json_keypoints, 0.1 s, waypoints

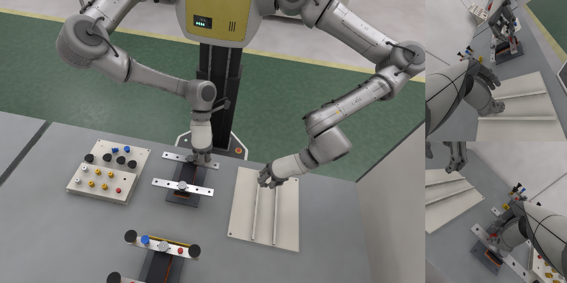R 496 53 122, 0 0 -100, 98 21 0, 6, tips 17 38 134, 26 59 136, 7 61 135, -12 47 60. L 540 295 134, 0 0 -100, -37 93 0, 40, tips 14 -23 134, 26 -79 135, 7 -79 135, -11 -43 71. Base. Camera 968 138 860, -59 -8 -80, -20 98 5
{"right": {"points": [495.9, 53.0, 242.4, 483.1, 50.3, 122.4, 508.4, 55.7, 122.4], "thumb": [16.5, 38.1, 134.0], "index": [25.9, 59.4, 135.7], "middle": [6.6, 61.0, 135.3], "ring": [-11.5, 47.0, 60.1]}, "left": {"points": [539.8, 295.5, 253.9, 529.0, 323.1, 133.8, 551.3, 267.8, 133.9], "thumb": [14.0, -23.0, 134.0], "index": [26.0, -78.7, 135.4], "middle": [7.1, -78.8, 135.1], "ring": [-11.0, -43.2, 71.3]}, "base": [0.0, 0.0, 0.000]}

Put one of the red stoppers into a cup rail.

{"right": {"points": [492.0, 46.3, 238.9, 486.3, 50.2, 118.7, 505.9, 54.4, 119.6], "thumb": [17.5, 54.3, 129.0], "index": [23.8, 51.4, 132.6], "middle": [6.2, 53.2, 131.8], "ring": [-11.0, 46.4, 60.5]}, "left": {"points": [539.8, 295.4, 253.9, 528.8, 323.4, 133.8, 551.5, 267.4, 133.9], "thumb": [13.9, -22.1, 133.8], "index": [26.0, -78.8, 135.4], "ring": [-11.0, -43.2, 71.4]}, "base": [0.0, -0.1, -0.001]}
